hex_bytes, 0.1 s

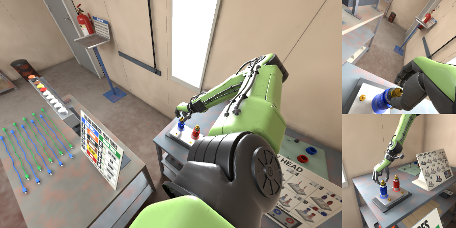R 67 655 517, 1 100 0, -66 0 75, 32, tips 14 23 125, 24 70 126, 6 71 125, -10 41 66. Base. Head -52 50. Camera 1643, 0 77 64, 100 0 0

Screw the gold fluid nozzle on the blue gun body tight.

8047FD8027F17FA74DA9F800800800800800800800800800800800800800800800800800
